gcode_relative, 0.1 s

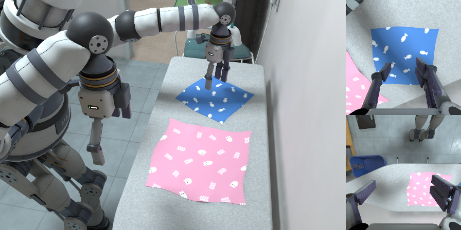R 370 -247 1102, 0 1 -100, 0 100 1, 120. L 554 201 950, -1 0 -100, 51 86 0, 60. Camera 574 -641 1558, -14 72 -68, 98 19 0

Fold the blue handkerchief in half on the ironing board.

T1 G91 G1 X-0.3 Y-1.2 Z-0.2 A0.0 B0.0 C0.0 S120.0
T2 G91 G1 X0.0 Y-0.1 Z0.0
